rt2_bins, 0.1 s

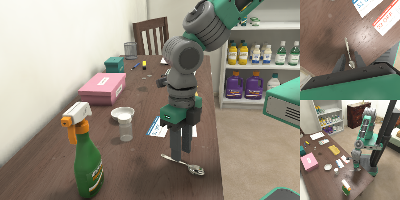R 213 483 42, 0 0 -100, 23 -97 0, 34. Camera -198 844 453, 76 -50 -43, -57 -82 -4

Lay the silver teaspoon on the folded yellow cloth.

0 127 129 122 128 128 127 187
